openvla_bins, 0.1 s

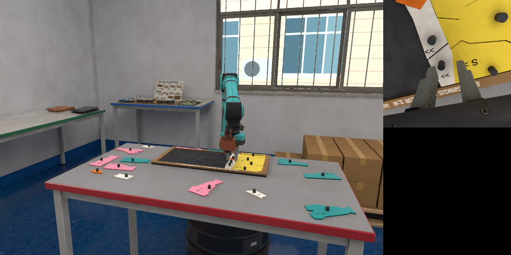R 190 144 1343, 0 98 22, 93 8 -37, 28. Base. Camera 477, 0 -98 -21

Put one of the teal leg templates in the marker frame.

147 127 122 128 128 128 66 128 128 128
